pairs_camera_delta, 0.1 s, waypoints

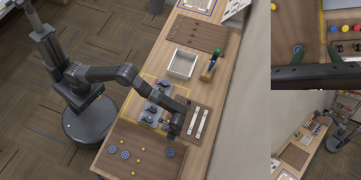R 221 282 1353, 0 50 87, 40 -79 46, 67. Base. Camera 2189, 0 -50 -86

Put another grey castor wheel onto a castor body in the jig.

position x=+2 y=+49 z=-17 rotation rx=-0.4 ry=-0.2 rz=+0.0 | base forward=+0 left=-1 turn_left=+0.0
